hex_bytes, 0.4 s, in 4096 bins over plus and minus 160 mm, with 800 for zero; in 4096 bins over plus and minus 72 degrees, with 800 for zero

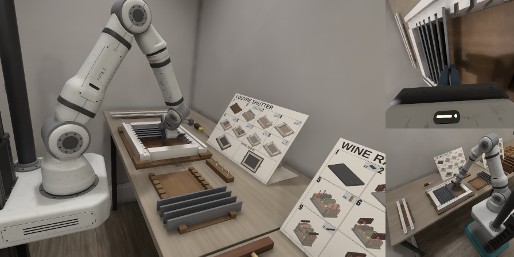R -105 389 1005, -32 71 63, 32 71 -63, 5. Base. Camera 445, 3 32 95, 100 -9 0

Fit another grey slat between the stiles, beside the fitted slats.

80080786F7F78077FCFFF800800800
